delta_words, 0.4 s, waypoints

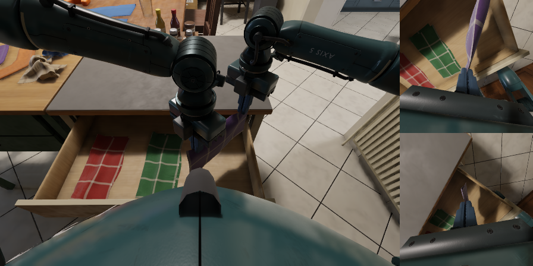R 121 360 368, 0 100 0, 74 0 -67, 2. L -7 356 240, 0 100 0, 70 0 -72, 2. Base. Head 0 52. Camera 1180, 0 79 62, 100 0 0

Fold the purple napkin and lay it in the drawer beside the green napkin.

R right 3 down 16 away 9 ccw 12 open 1 L right 34 down 18 near 16 ccw 13 open 1 B500500500 E500500
